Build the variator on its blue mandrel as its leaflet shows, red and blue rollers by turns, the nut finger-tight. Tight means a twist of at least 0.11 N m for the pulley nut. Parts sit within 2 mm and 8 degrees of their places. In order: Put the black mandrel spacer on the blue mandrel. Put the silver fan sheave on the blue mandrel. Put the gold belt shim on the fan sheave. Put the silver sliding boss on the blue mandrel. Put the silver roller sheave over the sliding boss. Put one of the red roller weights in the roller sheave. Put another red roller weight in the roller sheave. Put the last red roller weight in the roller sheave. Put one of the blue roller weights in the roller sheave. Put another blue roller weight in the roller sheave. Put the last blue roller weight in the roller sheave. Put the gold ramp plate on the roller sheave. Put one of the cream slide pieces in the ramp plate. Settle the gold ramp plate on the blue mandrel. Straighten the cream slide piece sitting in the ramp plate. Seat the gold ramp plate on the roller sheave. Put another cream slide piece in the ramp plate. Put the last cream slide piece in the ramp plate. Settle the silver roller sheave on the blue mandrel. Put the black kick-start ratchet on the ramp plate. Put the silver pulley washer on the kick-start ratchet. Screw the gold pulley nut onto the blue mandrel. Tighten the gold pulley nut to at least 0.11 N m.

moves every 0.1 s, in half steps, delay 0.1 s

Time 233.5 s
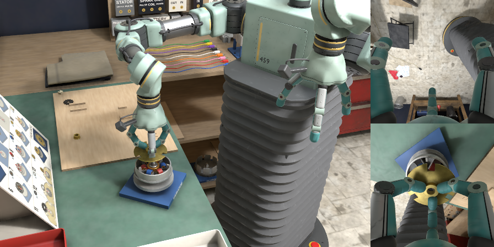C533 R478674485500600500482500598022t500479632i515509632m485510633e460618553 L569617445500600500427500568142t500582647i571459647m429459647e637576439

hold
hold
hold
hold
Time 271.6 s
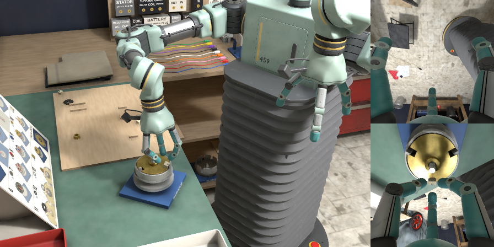C533 R486674482516598494575491565024t500480647i517510647m483510646e460622554 L569617445500600500427500568142t500582647i571459647m429459647e637576439

R506500500
R512502499501500502500
R522510496501498504500e510514485
R524516496502498506500
R522520496
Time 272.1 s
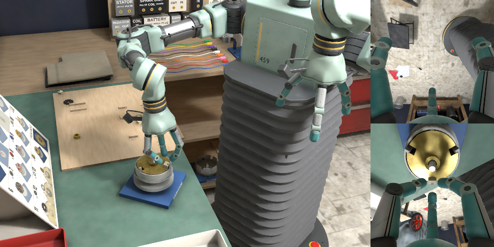C533 R488675481515599495575492565024t500480647i517510647m483510646e461624552 L569617445500600500427500568142t500582647i571459647m429459647e637576439

R514520498
R506516500
R502512501
hold
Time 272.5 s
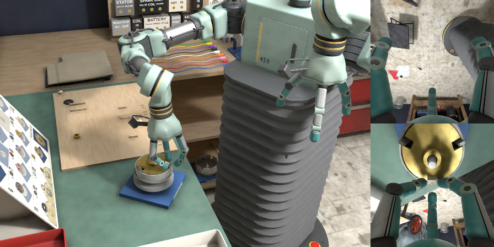C533 R490679481514599495575493566024t500480647i517510647m483510646e462626551 L569617445500600500427500568142t500582647i571459647m429459647e637576439

hold
hold
Rt500505500i496498500m504498500
hold
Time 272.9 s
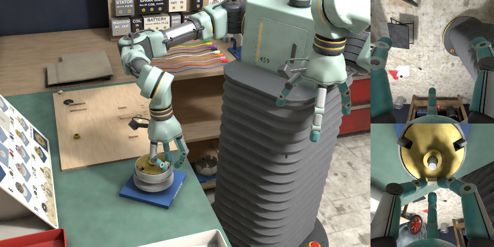C533 R491680481514599495575493566024t500480647i517510647m483510646e462626551 L569617445500600500427500568142t500582647i571459647m429459647e637576439

Rt500505500i496498500m504498500
Rt500502499i497498498m502499499
Rt500504497i494496496m504497497
hold
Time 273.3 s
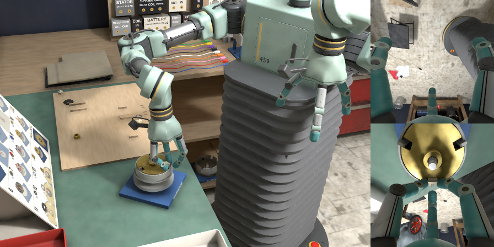C533 R490680481514599495575493566017t500483647i515509647m487508646e462626551 L569617445500600500427500568142t500582647i571459647m429459647e637576439

Rt500506498i493495497m505497498
Ri495494498
Rm502499500
hold
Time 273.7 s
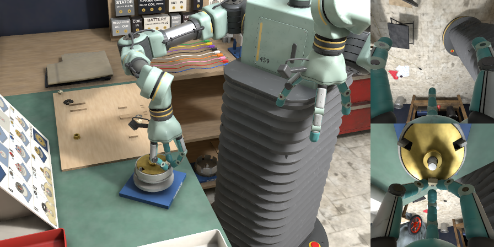C533 R490680481514599495575493566012t500484647i513509646m492505644e462626551 L569617445500600500427500568142t500582647i571459647m429459647e637576439

hold
hold
R497496505494500487500
R493494504489500474500
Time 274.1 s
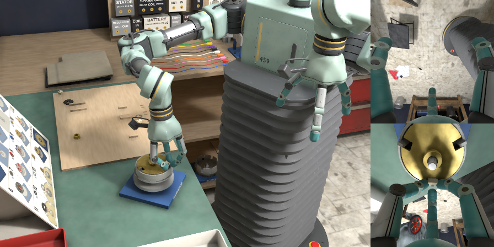C533 R491680481514599495575493566012t500484647i514509647m492505644e462627551 L569617445500600500427500568142t500582647i571459647m429459647e637576439

R487492506483498459500
R487490506481498453500
R485490506481498451500
R487492506482498457500
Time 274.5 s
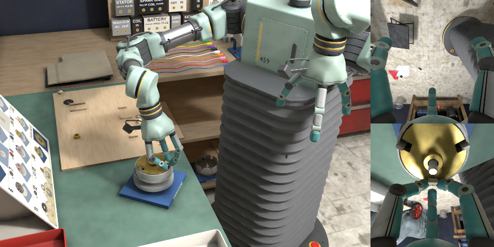C533 R489678481536593487571482568012t500484647i514509647m492505644e460633559 L569617445500600500427500568142t500582647i571459647m429459647e637576439

R493494504488500470500
Ri495492497
R501496502
hold
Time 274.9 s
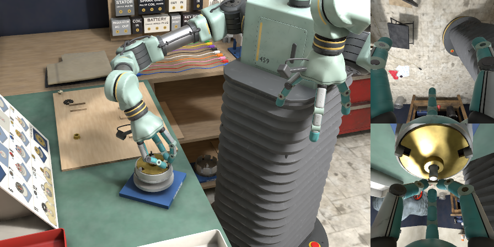C533 R488678481550584482568475569012t500484647i514509647m492505644e460637562 L569617445500600500427500568142t500582647i571459647m429459647e637576439

hold
R501498504495498491500
R499500504493496483500
R499502504492496479500
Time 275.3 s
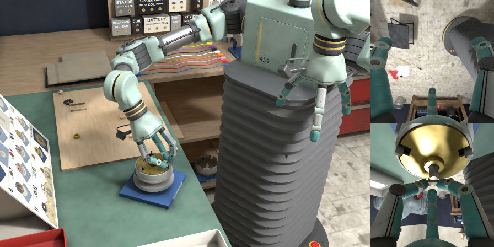C533 R489677481553583481567474570012t500484647i514509647m492505644e460638563 L569617445500600500427500568142t500582647i571459647m429459647e637576439

R499502504493498483500
R501502504495500489500
hold
hold
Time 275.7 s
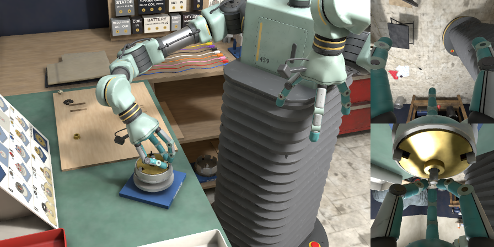C533 R488678481560577479563470572012t500484647i514509647m492505644e460641564 L569617445500600500427500568142t500582647i571459647m429459647e637576439

R501498502
hold
hold
Rt500503499i498496499
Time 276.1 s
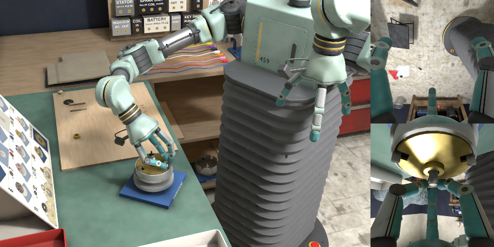C533 R488678481561577479563470572012t500484647i514509647m492505644e460641564 L569617445500600500427500568142t500582647i571459647m429459647e637576439

Rt500499500i499500500
Rt500498500i501501500m499501500
Rt500497500i502501500m497502500
hold
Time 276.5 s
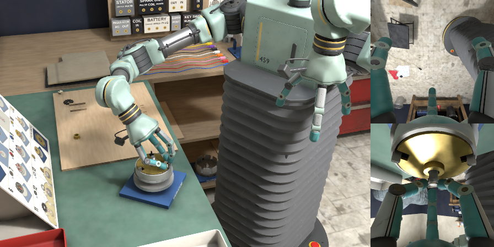C533 R488678481561577479563470572014t500482647i515510647m492505644e460641564 L569617445500600500427500568142t500582647i571459647m429459647e637576439

Rm498501500
R503498503m498501501
R503498505i500499500m497502502
R502498508i500499499m496502502
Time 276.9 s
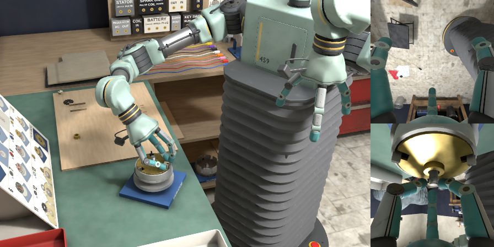C533 R489678481561577479563470572018t500481647i516511647m489507644e460641564 L569617445500600500427500568142t500582647i571459647m429459647e637576439

Rt500501500m496502502
R501496502
R499496496
R498496494t500501499
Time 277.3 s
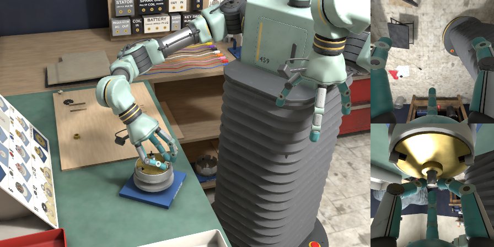C533 R489678482561577479563470572021t500481647i516510646m485509646e460641564 L569617445500600500427500568142t500582647i571459647m429459647e637576439

R499498496
hold
R503498505
R502494506t500498500i502500500m498501500
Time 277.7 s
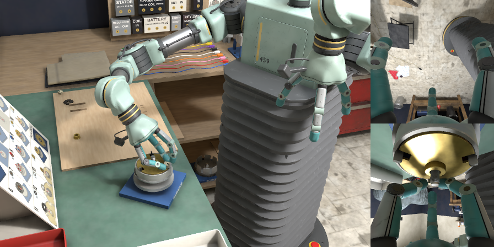C533 R488678481561577479563470571021t500482646i516510647m485509646e460640563 L569617445500600500427500568142t500582647i571459647m429459647e637576439

R502492506
R501490504501500502500t500498500
R501490504502500508500
R499488504508500523500
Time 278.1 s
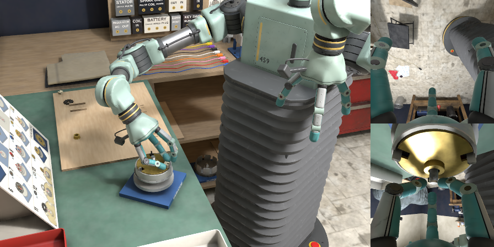C533 R488678481560577479563470572024t500480646i518510647m483510646e460640564 L569617445500600500427500568142t500582647i571459647m429459647e637576439

R497486505515500541500
R499482502521498554500
R499480502523498562500
R499482502521500556500
